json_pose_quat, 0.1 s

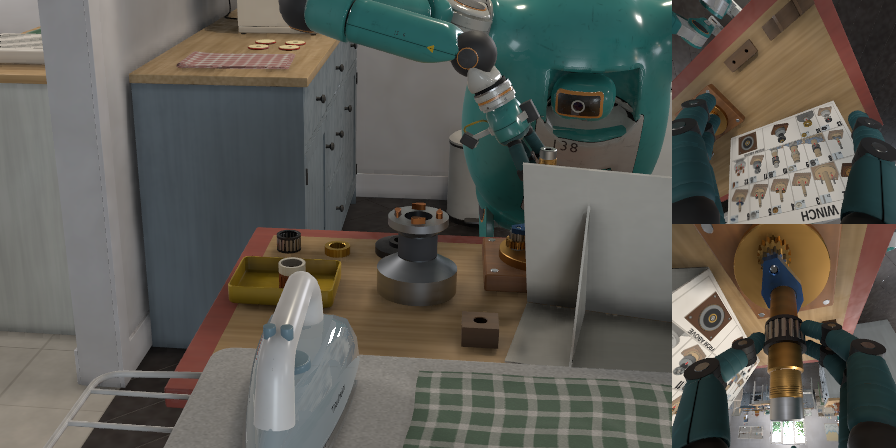R 406 -153 149, 19 48 -86, -93 36 0, 34, tips 0 -26 146, 12 24 146, -12 26 147. L 479 151 303, 0 0 -100, 75 67 0, 126, tips 0 75 145, 12 -74 147, -12 -74 147. Camera 1777 -532 610, -93 4 -35, 4 100 0
{"right": {"position": [0.406, -0.153, 0.149], "rotation": [0.219, -0.544, 0.796, 0.149], "gripper": 0.034, "thumb": [0.000, -0.026, 0.146], "index": [0.012, 0.024, 0.146], "middle": [-0.012, 0.026, 0.147]}, "left": {"position": [0.479, 0.151, 0.303], "rotation": [0.001, 0.408, 0.913, 0.000], "gripper": 0.126, "thumb": [0.000, 0.075, 0.145], "index": [0.012, -0.074, 0.147], "middle": [-0.012, -0.074, 0.147]}}

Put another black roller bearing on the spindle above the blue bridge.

{"right": {"position": [0.406, -0.152, 0.144], "rotation": [0.219, -0.544, 0.796, 0.150], "gripper": 0.019, "thumb": [0.000, -0.013, 0.142], "index": [0.012, 0.015, 0.144], "middle": [-0.012, 0.014, 0.144]}}
